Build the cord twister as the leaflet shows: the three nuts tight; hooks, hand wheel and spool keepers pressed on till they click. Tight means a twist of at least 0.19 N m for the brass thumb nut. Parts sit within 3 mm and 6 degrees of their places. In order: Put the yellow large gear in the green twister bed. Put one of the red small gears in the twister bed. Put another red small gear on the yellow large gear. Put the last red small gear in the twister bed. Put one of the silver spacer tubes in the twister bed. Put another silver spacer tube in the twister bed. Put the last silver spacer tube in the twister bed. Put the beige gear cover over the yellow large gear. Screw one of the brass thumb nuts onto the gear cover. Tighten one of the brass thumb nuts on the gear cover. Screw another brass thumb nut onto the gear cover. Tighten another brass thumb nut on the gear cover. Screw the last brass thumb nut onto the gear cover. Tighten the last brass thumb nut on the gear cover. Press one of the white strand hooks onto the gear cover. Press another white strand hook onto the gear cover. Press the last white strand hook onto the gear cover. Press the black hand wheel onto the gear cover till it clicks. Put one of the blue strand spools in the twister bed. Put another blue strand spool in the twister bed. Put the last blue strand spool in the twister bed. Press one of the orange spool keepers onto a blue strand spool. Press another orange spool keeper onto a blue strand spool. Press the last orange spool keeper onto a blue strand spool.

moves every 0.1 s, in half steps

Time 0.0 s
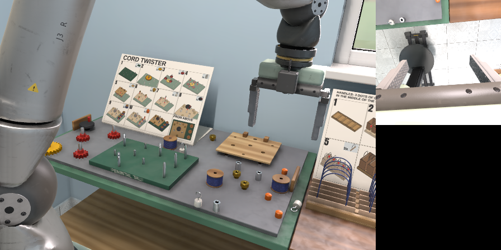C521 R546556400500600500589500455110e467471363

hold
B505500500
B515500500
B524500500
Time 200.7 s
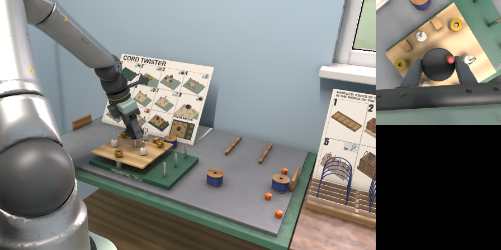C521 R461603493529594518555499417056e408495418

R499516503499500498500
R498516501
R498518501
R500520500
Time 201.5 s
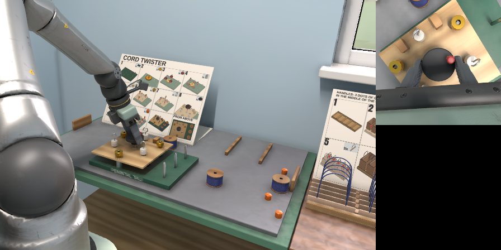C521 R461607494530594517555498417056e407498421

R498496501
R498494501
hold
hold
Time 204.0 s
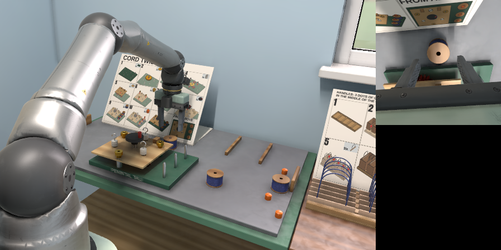C521 R488609522499600499589500455066e450521445

R497524499
R500508500
hold
hold
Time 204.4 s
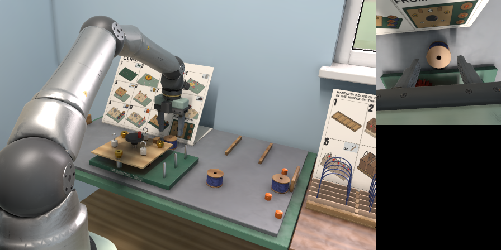C521 R488612522500600500589500455066e450522446

R499516498
R499532498
R502540499
R502538499
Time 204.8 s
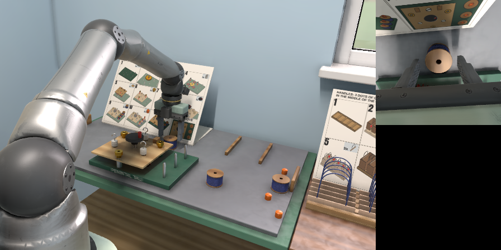C521 R488618521500600500589500455066e450525447

R500532500
R498520501
R500510500
hold
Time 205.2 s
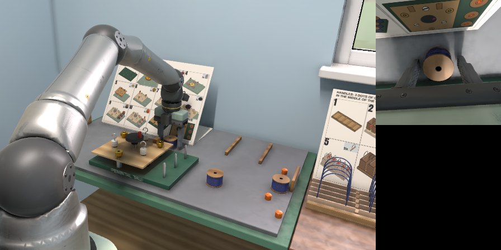C521 R488623521500600500589500455066e450527448

hold
R500500500500500500460
R500500500499500498460
R500500500499500498460
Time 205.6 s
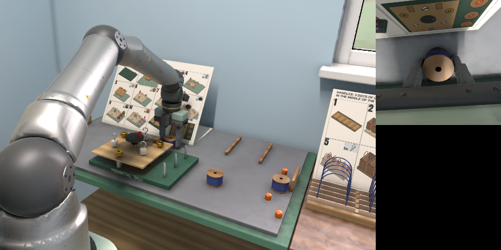C521 R488623521500600500589500455049e450527448

R500500500500500500490
R500500500501500502490
R500500500500500500490
hold
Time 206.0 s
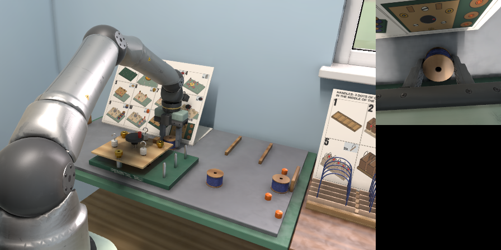C521 R488623521500600500589500455049e450527448

hold
hold
hold
R500478500e493490497
R501454497e492476491
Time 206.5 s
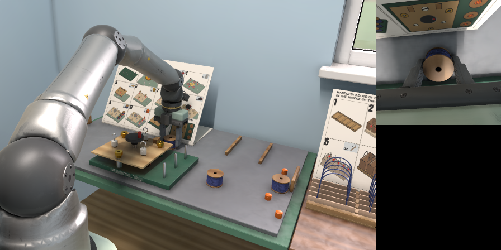C521 R488621521500600500589500455049e450527448

R504426488e492456481
R513410472e495438470
R525420443e498424461
R539446417e501422454
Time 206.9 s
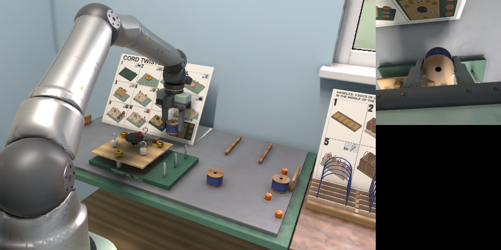C521 R491604514500600500589500455049e448513441

R545474404e504430455
R543498402e509444458
R533514423e511468473
R523520451
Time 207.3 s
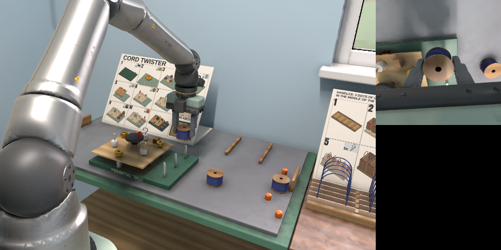C521 R500602494500600500589500455049e450501432

R510514479
R503504493
hold
hold
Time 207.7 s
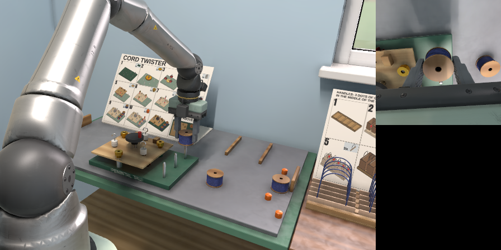C521 R501604492500600500589500455049e451500432

R500504500
R500510500
R500514500
R500516500
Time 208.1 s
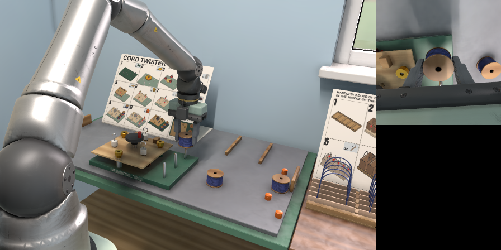C521 R501607492500600500589500455049e451501433

R500524500
R500534500
R500540500
R500542500
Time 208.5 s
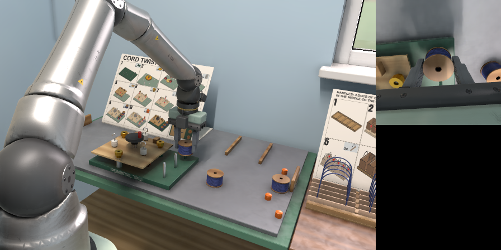C521 R501614491500600499589500455049e452504435

R498534501
R498522501
R500512500
hold
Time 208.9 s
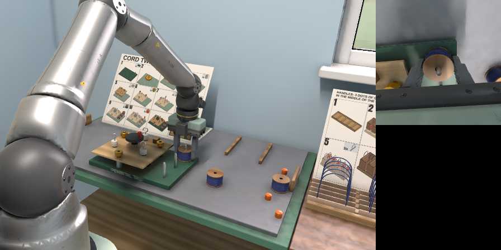C521 R501619492500600500589500455049e453507437

hold
R500500500500500500514
R500500500500500500509
hold
hold
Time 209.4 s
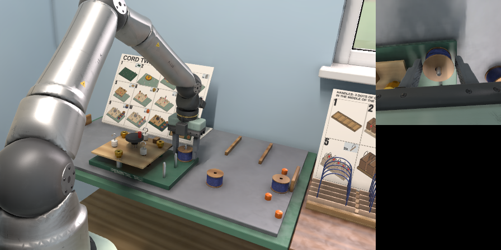C521 R501619492500600500589500455058e453507437

R502486499
R500462500
R510444486
R527438465e502462470
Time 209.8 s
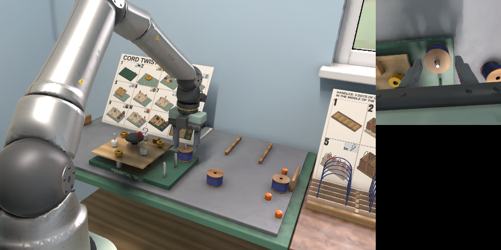C521 R502611490500600500589500455058e453503434

R549452439e513462465
R562478419e529468467
R568500410500500500510
R567512413
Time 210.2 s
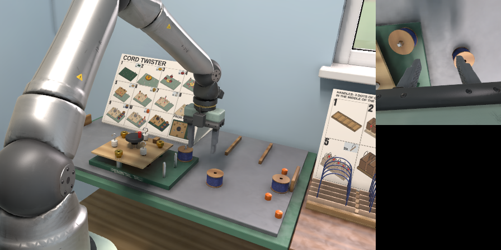C521 R515605474500600500589500455068e458495426

R554524429
R532536458
R512532482
R504516495
